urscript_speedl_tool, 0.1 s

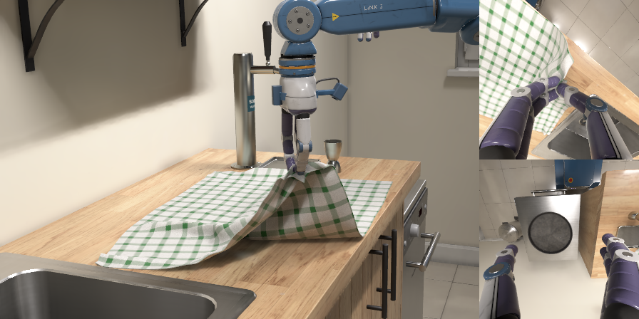R 374 114 1960, 0 100 0, -41 0 -91, 126, tips 0 -75 146, 12 74 147, -12 74 147. L 89 270 1076, 0 100 0, 16 0 -99, 0, tips 0 6 146, 12 -7 147, -12 -6 148. Camera 1340, -1 23 97, 100 4 0

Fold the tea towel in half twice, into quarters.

speedl(in_tool([0.000, 0.000, 0.000, 0.00, 0.00, 0.00]), a=5) # right
rq_move(0) # right
set_thumb([0.000, 0.000, 0.000]) # right
set_index([0.000, 0.000, 0.000]) # right
set_middle([0.000, 0.000, 0.000]) # right
speedl(in_tool([0.035, -0.178, -0.078, -0.01, 0.04, 0.29]), a=5) # left
rq_move(255) # left
set_thumb([0.000, 0.000, 0.000]) # left
set_index([0.000, 0.000, 0.000]) # left
set_middle([0.000, 0.000, 0.000]) # left
